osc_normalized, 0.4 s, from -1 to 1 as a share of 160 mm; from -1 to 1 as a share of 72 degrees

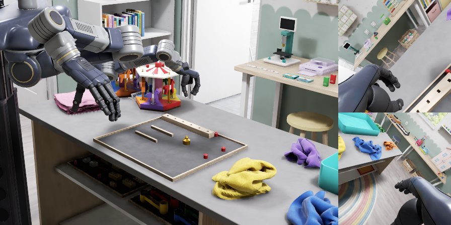R 298 -470 386, 1 0 -100, 94 -34 2, 96, tips 15 -12 123, 21 106 124, 4 106 125, -13 107 122, -28 104 102. L 552 365 165, 2 12 -99, -82 -57 -8, 23, tips 15 -28 125, 24 -66 126, 6 -66 126, -10 -40 66, -21 -39 60. Base. Camera 502 -1612 816, -2 94 -35, 100 3 2

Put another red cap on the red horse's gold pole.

[0.000, -0.002, -0.001, 0.000, 0.000, 0.000, -1.00, 0.000, 0.000, 0.000, 0.000, 0.000, 0.000, 0.000, 0.000, 0.000, 0.000, 0.000, 0.000, 0.000, 0.000, 0.000, 0.293, -0.508, -0.162, -0.018, -0.015, 0.027, 0.53, 0.000, 0.000, 0.000, 0.000, 0.000, 0.000, 0.000, 0.000, 0.000, 0.000, 0.000, 0.000, 0.000, 0.000, 0.000, 0.000, 0.000, 0.000]
